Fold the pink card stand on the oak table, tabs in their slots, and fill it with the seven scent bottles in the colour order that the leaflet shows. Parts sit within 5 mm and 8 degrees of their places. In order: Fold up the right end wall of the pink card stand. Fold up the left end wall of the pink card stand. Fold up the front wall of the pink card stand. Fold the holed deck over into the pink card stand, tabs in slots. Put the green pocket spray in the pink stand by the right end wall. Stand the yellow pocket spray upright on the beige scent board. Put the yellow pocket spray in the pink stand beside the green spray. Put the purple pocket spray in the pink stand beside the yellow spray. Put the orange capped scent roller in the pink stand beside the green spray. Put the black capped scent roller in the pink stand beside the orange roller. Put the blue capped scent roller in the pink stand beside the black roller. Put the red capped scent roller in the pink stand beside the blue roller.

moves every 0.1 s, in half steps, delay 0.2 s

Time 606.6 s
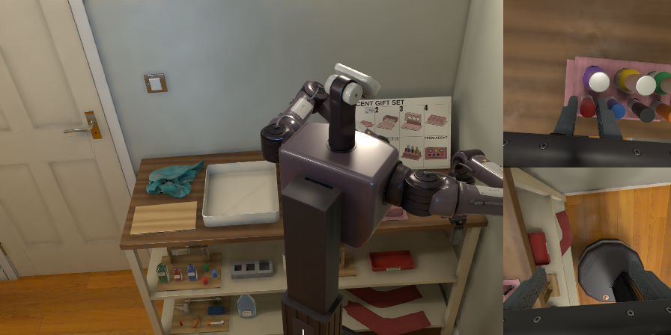C540 R640833545500600501500501400110e665746479 L584851604502598520600498498025e532742625

L495424498500500500511
L492412501e482444502
L483408506500500500525e476422498
L461418510e455428504
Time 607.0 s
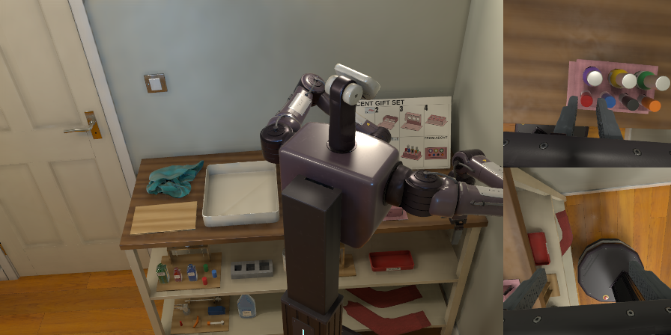C540 R640833545500600501500501400110e665746479 L584838603502598521600498498025e530734626

L439434514498500501514e434440507
L425450517e424454509
L423460518500498500507e422470507
L439472514
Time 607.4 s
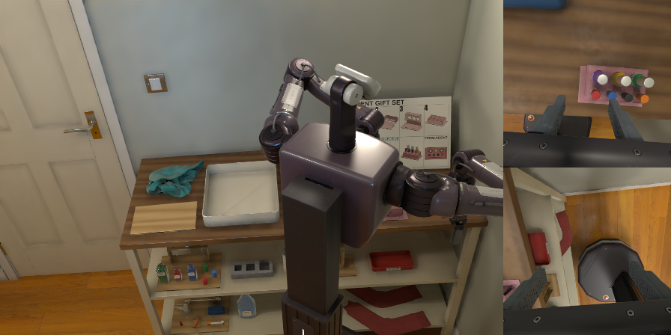C540 R640833545500600501500501400110e665746479 L578822605503598521600498498057e520719626

L459482509
L481490505
L494496500
hold
